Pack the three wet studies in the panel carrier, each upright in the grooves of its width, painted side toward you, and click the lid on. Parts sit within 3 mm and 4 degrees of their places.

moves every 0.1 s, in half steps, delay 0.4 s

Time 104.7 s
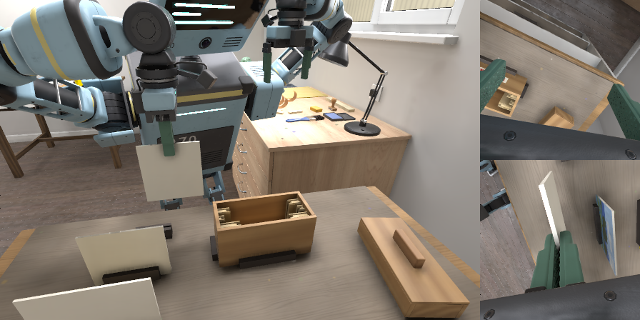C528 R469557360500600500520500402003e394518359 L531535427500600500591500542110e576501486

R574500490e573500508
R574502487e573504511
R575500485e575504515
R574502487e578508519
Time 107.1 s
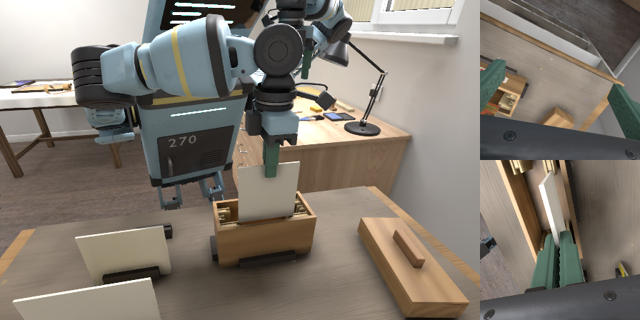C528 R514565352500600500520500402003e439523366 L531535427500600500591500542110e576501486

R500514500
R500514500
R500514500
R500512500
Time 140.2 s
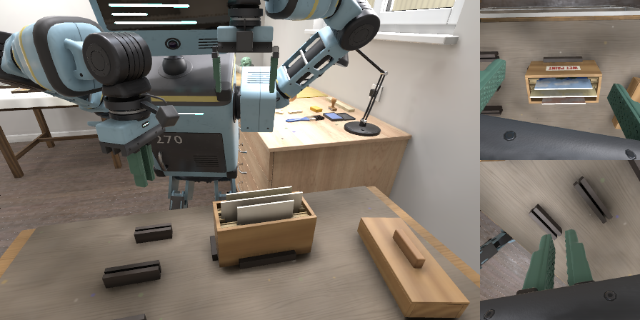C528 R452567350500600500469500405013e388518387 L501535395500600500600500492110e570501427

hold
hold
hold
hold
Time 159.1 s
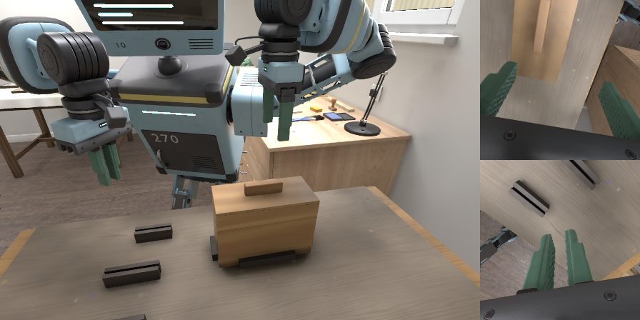C528 R438567351500600500458500409013e377518397 L517548368501600500481500598089e576516412

hold
hold
hold
hold
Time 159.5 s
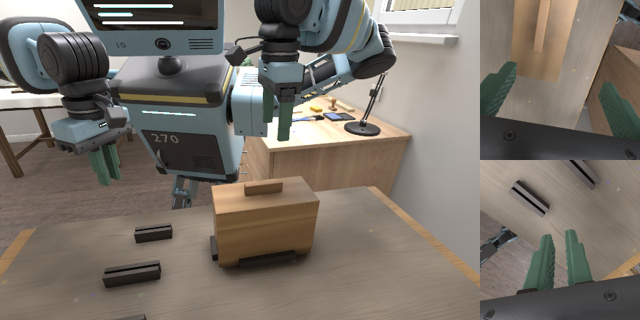C528 R438567351500600500458500409013e377518397 L517548368501600500481500598089e576516412

done
